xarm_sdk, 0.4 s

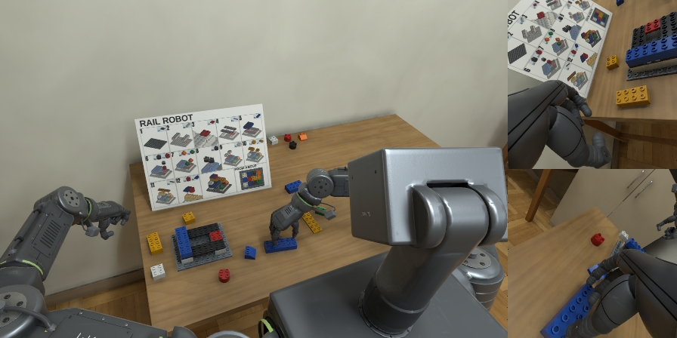R 426 -66 54, 0 3 -100, -7 100 3, 42, tips 13 -2 105, 17 63 105, 3 42 105, -11 42 102, -23 44 92. L 573 364 99, 0 0 -100, -64 77 0, 16, tips 14 -20 91, 14 -59 92, 5 -37 63, -8 -34 55, -18 -33 50. Base. Camera -58 247 789, 70 -31 -64, -37 -93 4
right.set_servo_cartesian([426.2, -65.8, 53.8, 178.5, 0.1, -175.9])
right.set_gripper_position(439)
right.move_thumb(12.6, -1.8, 104.6)
right.move_index(17.2, 63.2, 105.4)
right.move_middle(3.4, 41.8, 105.1)
right.move_ring(-10.7, 42.0, 102.1)
right.move_little(-23.0, 43.8, 92.0)
left.set_servo_cartesian([573.3, 363.9, 99.4, -180.0, -0.1, -140.2])
left.set_gripper_position(165)
left.move_thumb(14.4, -19.6, 90.6)
left.move_index(13.9, -59.2, 91.6)
left.move_middle(5.3, -36.6, 62.5)
left.move_ring(-8.4, -33.9, 55.5)
left.move_little(-18.1, -32.9, 50.3)
base.move(0.0, 0.0, 0.0)

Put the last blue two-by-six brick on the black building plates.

right.set_gripper_position(315)
right.move_thumb(12.6, 6.7, 104.5)
right.move_index(17.2, 55.0, 105.4)
right.move_middle(3.3, 41.9, 105.3)
right.move_ring(-10.7, 42.9, 101.7)
right.move_little(-22.9, 43.7, 92.0)
left.set_servo_cartesian([573.2, 364.0, 99.3, -180.0, -0.1, -140.2])
left.move_thumb(14.4, -19.3, 91.2)
left.move_index(14.0, -58.5, 91.5)
left.move_middle(5.3, -36.5, 62.8)
left.move_ring(-8.4, -33.9, 55.9)
left.move_little(-17.9, -32.9, 50.6)
